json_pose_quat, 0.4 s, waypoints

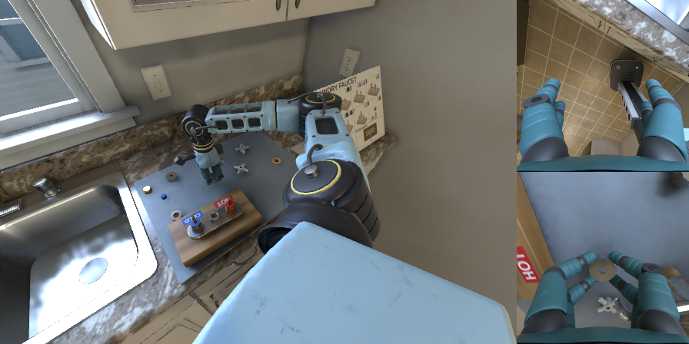R 437 -403 53, 0 0 -100, 84 -54 0, 15, tips 19 -16 130, 19 16 130, -19 16 130, -19 -16 130. L 350 320 329, 0 0 -100, 0 -100 0, 112, tips 19 66 131, 19 -66 131, -19 -66 131, -19 66 131. Base. Head -63 47. Camera 89 -72 566, 31 -61 -73, -89 -45 0
{"right": {"position": [0.437, -0.403, 0.053], "rotation": [0.000, 0.879, 0.477, 0.002], "gripper": 0.015, "thumb": [0.019, -0.016, 0.130], "index": [0.019, 0.016, 0.130], "middle": [-0.019, 0.016, 0.130], "ring": [-0.019, -0.016, 0.130]}, "left": {"position": [0.350, 0.320, 0.329], "rotation": [0.000, 1.000, 0.000, -0.001], "gripper": 0.112, "thumb": [0.019, 0.066, 0.131], "index": [0.019, -0.066, 0.131], "middle": [-0.019, -0.066, 0.131], "ring": [-0.019, 0.066, 0.131]}, "base": [0.000, 0.000, 0.000], "head": [-1.099, 0.821]}

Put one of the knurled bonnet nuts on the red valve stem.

{"right": {"position": [0.414, -0.387, 0.141], "rotation": [0.000, 0.855, 0.519, -0.002], "gripper": 0.000, "thumb": [0.019, -0.008, 0.127], "index": [0.019, 0.002, 0.124], "middle": [-0.019, 0.002, 0.124], "ring": [-0.019, -0.001, 0.124]}, "left": {"position": [0.350, 0.321, 0.330]}}
